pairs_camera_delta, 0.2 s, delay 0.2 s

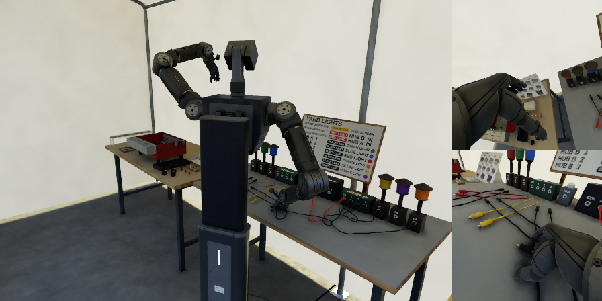R 251 310 1608, -48 74 47, 45 -25 86, 15, tips 14 20 91, 14 59 91, 5 36 62, -8 34 56, -18 33 50. L -67 -420 1810, 0 96 28, -38 26 -89, 81, tips 13 10 103, 18 -89 104, 3 -90 105, -11 -90 102, -24 -88 86. Base. Camera 1570, 0 -96 -28

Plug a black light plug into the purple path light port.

R: position x=-2 y=+3 z=-4 rotation rx=+0.0 ry=-1.4 rz=-0.2 grip=+1 thumb thumb_x=+0 thumb_y=+0 thumb_z=+0 index index_x=+0 index_y=-1 index_z=+0 middle middle_x=-1 middle_y=+0 middle_z=+1 ring ring_x=+0 ring_y=-1 ring_z=+0 little little_x=+0 little_y=+0 little_z=+0 | L: position x=+0 y=+0 z=+0 rotation rx=+0.1 ry=+0.0 rz=+0.0 | base forward=+0 left=+0 turn_left=+0.0
